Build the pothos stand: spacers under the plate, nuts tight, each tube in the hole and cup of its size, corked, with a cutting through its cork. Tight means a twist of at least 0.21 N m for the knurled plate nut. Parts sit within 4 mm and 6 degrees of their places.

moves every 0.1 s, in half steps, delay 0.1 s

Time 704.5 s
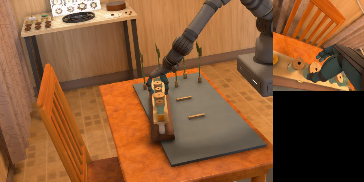C526 R504671595499600496409501541046t513510605i518569606m503569605e586579619

R502496608508542500500t500498500i500502500m500502500
R506498609508542498500
R506496609508542498500
R505494605506542499500m500501500
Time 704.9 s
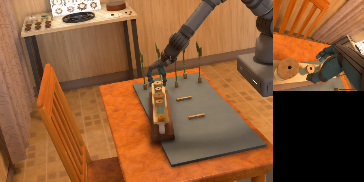C526 R504670614499600501422498563049t513509605i518571606m503571605e587578622

R502494600506540499500t500499500i500501500
R499498596506538499500
R499502596506536499500
R500506598506534499500e482514512
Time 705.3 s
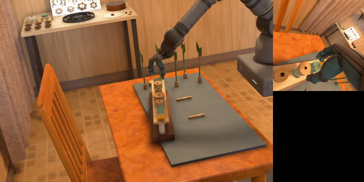C526 R505669631500600504440497580051t513508605i518571606m503571605e585578625

R497508597504532499500e480516512
R498508598504532499500e478518515
R496508599504530499500
R497512597504526499500
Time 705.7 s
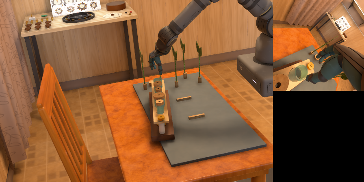C526 R504670648502600507457495590051t513507605i518572606m503571605e582580628

R494516591502524500500
R495526585502518500500
R496534578502512500500
R495540575
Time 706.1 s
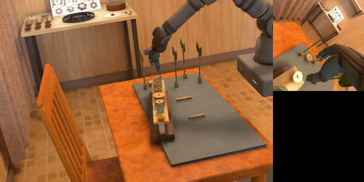C526 R504673664504600508471494596051t513507605i518572606m503571605e578584632

R492544571
R489548568
R490552561
R490554553
